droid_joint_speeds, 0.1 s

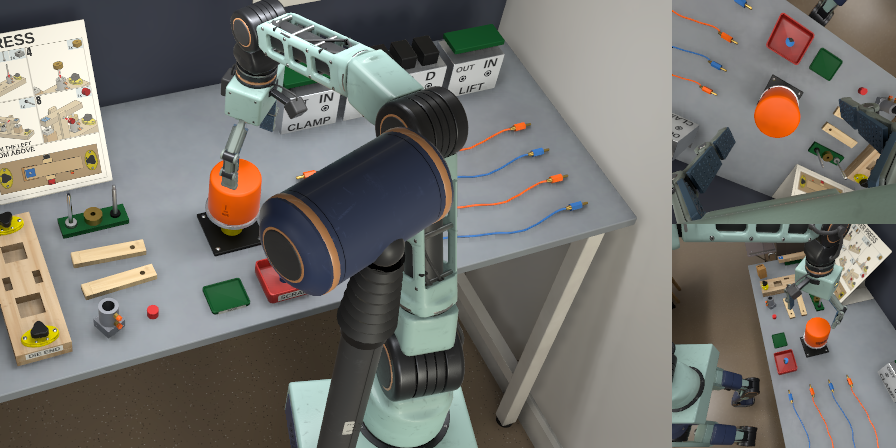R joints -6 17 21 93 -6 71 -30, 463 190 1079, 0 0 -100, -85 52 0, 138. Torso joints 329. Base. Camera -798 423 2427, 62 -20 -76, -17 -98 12

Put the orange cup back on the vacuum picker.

done
